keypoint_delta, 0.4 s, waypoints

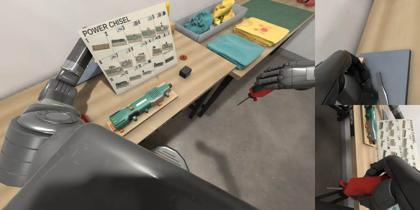R 383 316 242, 3 89 45, -100 0 7, 30, tips 14 24 124, 20 68 125, 5 69 125, -13 68 122, -27 65 109. L -292 465 645, -7 99 9, -22 7 -97, 0, tips 17 -36 106, 19 -55 108, 6 -44 69, -10 -41 61, -21 -40 55. Base. Head 26 57. Camera 474, -3 87 49, 100 3 0

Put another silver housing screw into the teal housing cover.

R500499499485500502515500500t502536486i500479492m499488495r500495499l501499500 L501489496500501495502500504t500499499i500502499m500500500r500500501l500500500 B500500500
